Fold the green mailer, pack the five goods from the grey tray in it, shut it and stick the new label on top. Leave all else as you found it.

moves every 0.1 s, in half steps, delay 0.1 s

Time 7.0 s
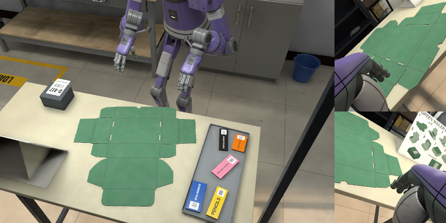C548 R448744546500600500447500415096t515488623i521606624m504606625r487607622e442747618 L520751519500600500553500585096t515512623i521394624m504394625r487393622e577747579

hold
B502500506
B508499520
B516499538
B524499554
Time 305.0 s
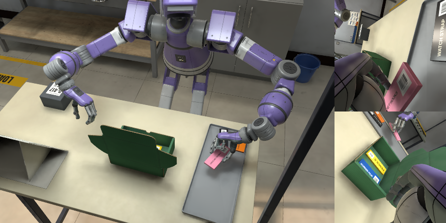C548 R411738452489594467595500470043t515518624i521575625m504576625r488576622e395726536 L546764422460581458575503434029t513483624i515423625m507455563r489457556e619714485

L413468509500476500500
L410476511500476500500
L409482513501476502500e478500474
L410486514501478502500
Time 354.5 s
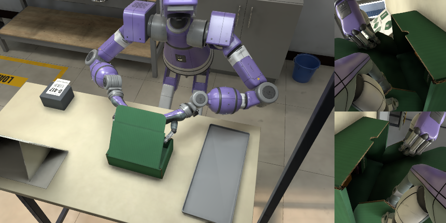C548 R445752445466534412592492461000t514535623i520546624m503547625r487548622e408751561 L492753432475536410597509477000t516459622i518447624m504448624r487449622e601739480

R503536510475500510500 L503528513472500509500
R502532509478502507500 L503524510476498508500
R501528507482502506500i498481489m502488492r500502501 L502520506479498506500r500500501
R501524504484500505500 L501518504484500505500e495532536
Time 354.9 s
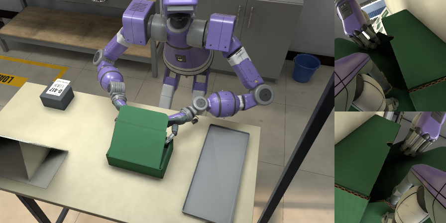C548 R445756447464518408592491462000t514535623i520546624m503547625r487549623e413756568 L493758434474520406596510476000t516459622i518447624m504448624r487449622e601747488

R501520502488500504500 L501514504488500504500t503475487i502518490r500499501e497522525
R500514500t506532485i498482490 Lt502476488m501506497r501502498e498512514
hold
hold
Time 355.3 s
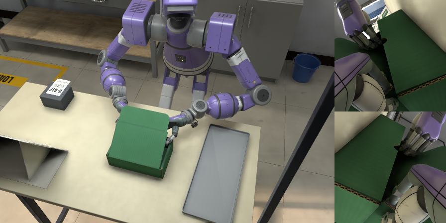C548 R446758448464510407592491463000t514534624i521546624m504547625r487549623e417759571 L493760435473513404596510475000t517460622i519447624m504448624r487449622e601752494

Lt502475488i501518491r501504498
Rt503517494i499490495m501494496r500501500
Rt500499500i500499500m500499500r500499500
Ri500501500m500501500r500501500 Lr500502499
Rt500499500i500502500m500502500r500502500
Rt501500499i500504500m500502499r500503500
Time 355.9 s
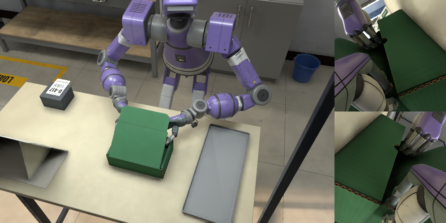C548 R445759448464511407592491463001t513531624i521546624m504547625r487549623e417759571 L493760435474513404596510475000t517459622i520447624m505448624r488450622e601752494

Rt502500499i500507502m500503500r500504500
Rt503495500i501516500m500512500r501510500
Rt503489500i500521501m500517501r501514500
Rt502487500i500520500m500513500r500516499 Lt502475487i500519490m500507496r500501500
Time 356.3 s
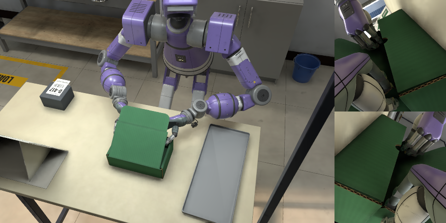C548 R445759448464511407592491463008t514528624i521550625m504552625r488555623e417759571 L493759434474513404596510475000t517459622i520447624m505448624r487450622e601752494

Rt500494501i500514501m500512501
Rt500501500r499507499
Rt500505500 Lr500500501
R503498513t500504500r500501500
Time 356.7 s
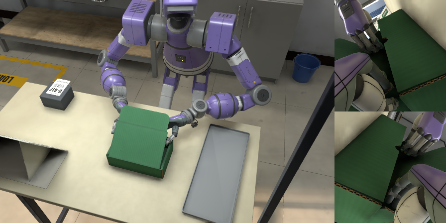C548 R445759448464511407592491463037t515518624i521570625m504569625r488570622e418759571 L493759434474513404596510475000t517460622i520447624m505448624r487449622e601752494

R509496534 Lr500499500
R510492558 Lr499497501
R502488574503500500500 Lt502476488i500518491m500506497r501502498
R477488571506500498500t500501500i500499500m500499500r500499500 Lr501505497
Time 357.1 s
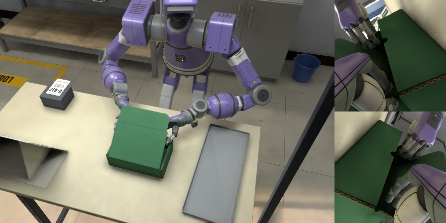C548 R447758454464511407592491463034t515522624i521571626m504571626r488572622e418758577 L493760434474513404596510475000t517459622i520447624m505448624r487448623e601752494

R440490549510502497500
R420486521518504494500t500499500i500501500m500501500r500501500 Li500519490
R424480496525508490500t500499500
R439476477530512487500t500497500i500503500m500503500r500503500 Lr500502499
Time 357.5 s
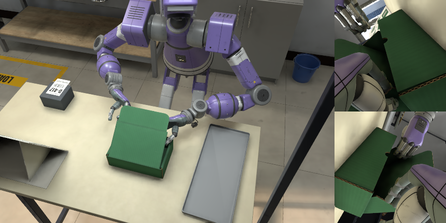C548 R437756465463519409592492461033t515523624i521570626m504570626r488571622e410745588 L493760435474513404596510475000t516459622i520447624m504448624r487450622e601752494

R453474466533514484500
R465474464533514484500t500496500i500505500m500505500r500505500 Lt502475487i497518491m500506496
R472472464533516484500
R476470463532518483500t500496500i500504500m500504500r500504500
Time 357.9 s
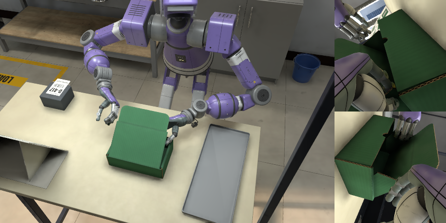C548 R427752459459543419587492452039t515520624i521574626m504574626r488575622e398733578 L493760435474513404596510475000t517460622i522448624m504448624r487450622e601752494

R483470465529520482500t500495500i500504500m500505500r500505500
R490470467527520482500 Li497518490m501506497r501501500
R494470466525522480500t500492500i500507500m500507500r500507500
R498468468524524482500t500496500i500503500m500503500r500503500
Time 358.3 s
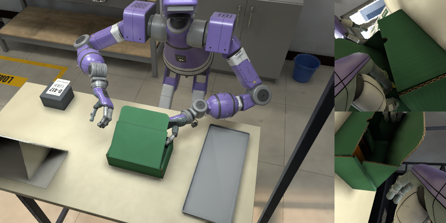C548 R423747453456564437579494439050t515514624i521579626m504580626r488581622e395732563 L493760435474513404596510475000t517460622i522448624m504448624r487449622e601752494

R503468468522526480500t500492500i500508500m500507500r500507500
R505468471521526481500t500497500i500503500m500503500r500503500
R508468471518528481500t500493500i500508500m500507500r500507500
R512468473518528481500t500497500i500503500m500503500r500503500
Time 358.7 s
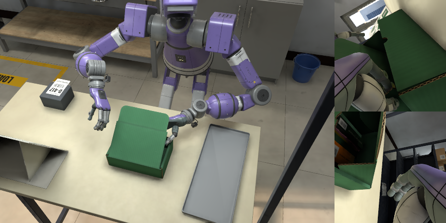C548 R423740447457580459564495423065t515507624i521587626m504587626r487587622e399735540 L493760435474513404596510475000t517460622i522448624m504448624r488449622e601752494

R515472473517528482500t500492500i500508500m500508500r500508500
R519474475515530481500t500496500i500504500m500504500r500504500 Lt502474487i498519490r500501500
R522476476514532482500t500492500i500508500m500508500r500508500
R527478476511532481500t500496500i500504500m500504500r500504500
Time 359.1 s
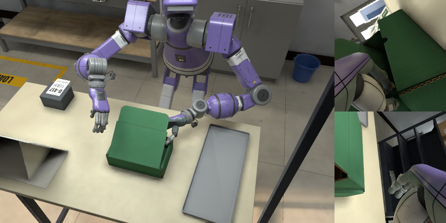C548 R426735443461589475548497412079t515500625i521594626m504594626r487594622e402733528 L493760435474513404596510475000t517460622i521448624m504448624r488449622e601752494

R532480480509530483500t500492499i500507499m500508499r500508500 Li499520489m501507496r500499500
R539484482508532481500t500495500r500505500
R541488484507532482500t500491498i500508498m500509499r500509499
R543490484505532484500t500497499i500503499m500503500r500503500 Lt502475487i498519490m500506497r501505498
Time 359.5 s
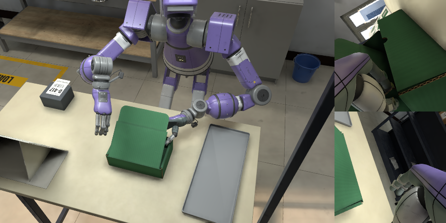C548 R433731439469595490526499404095t515492624i521602625m504602625r487602622e409731515 L493760435474513404596510475000t517460622i521448624m505448624r487448623e601752494

R547492486505534484500t500494497i500506497m500507498r500507497e528484458
R551496488503534485500t500497499i500503499m500503499r500503499e522476463
R553498490503534485500t500492496i500508496m500508496r500508496e520474467
R554500488505532484500m500505497r500505497e523476467
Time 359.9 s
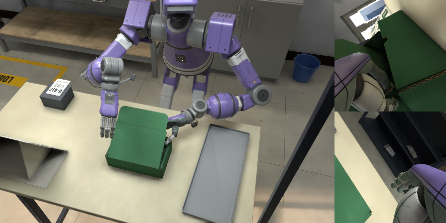C548 R443730437480598500502501400096t515485622i521609623m504609624r487610620e415728506 L493760435474513404596510475000t517460622i521448624m504448624r488448623e601752494

R556504487505532481500t500492495i500509494m500510494r500508495e521472468 Lt503475487r500503499
R564516488507530479500t500498498i500502498m500502499r500502499e521474471
R571530490508528481500t500496497i500505496m500505496r500505496e523482474
R567538491508522484500t499490494i500509493m500509493r500509493e521488478
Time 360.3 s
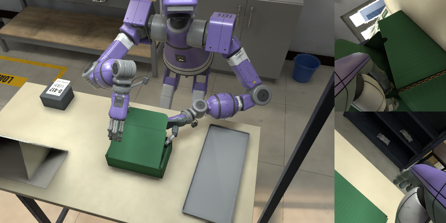C548 R456731435493600507480506402096t515478618i521616618m504617619r487617616e420723500 L493760435474513404596510475000t517460622i521448624m504448624r487448623e601752494

R551536494507514487500t499486489i500514489m500513490r501509493e513490487 Lr500502499
R528524496504508492500t500489491m500510492r501508493e504494495
R512510499r500506494e502496499
Rt501499498
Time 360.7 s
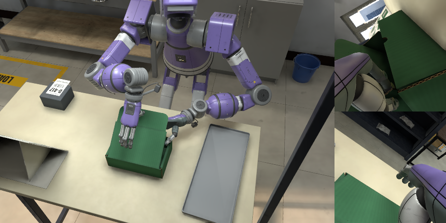C548 R467738433503599512469513406096t515464608i521629608m504629609r488627607e423721496 L493760435474513404596510475000t517460622i521448624m504448624r487448623e601752494

hold
R500502500502500499500
hold
hold
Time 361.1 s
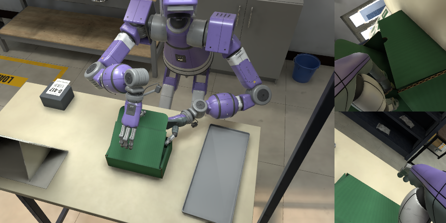C548 R467738433504599512469513406096t516464606i521630607m504630608r487630604e423721496 L493760435474513404596510475000t517460622i521448624m504448624r487448623e601752494

R499496508497496500500t500504505i500495505m500495505r500495505
R497494515496494501500t500507507i500492507m500492507r500493507e480492510 Li499520489m500507496r501501500
R500494520t500511509i500487510m500488510r500489509e477486510
R503494520498498501500t500510507i500491507m500492506r500489508e482484506
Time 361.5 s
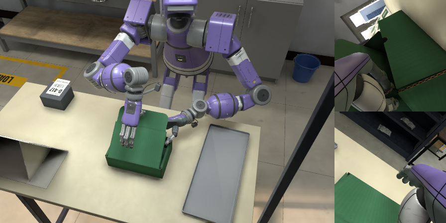C548 R467738435504599511472512405096t515467610i521626611m504626613r487626608e421721497 L493760435474513404596510475000t517460622i520448624m504448624r487448623e601752494

R505500516t500508505i500494504m500494504r500495504e488490507
R503506510498500501500t500503502i500498500m500498500r500496503e488492507
R503512510497500500500t500504501i500493502m500495501e488494507
R503516510t500516505i499487505m500492502e487496510
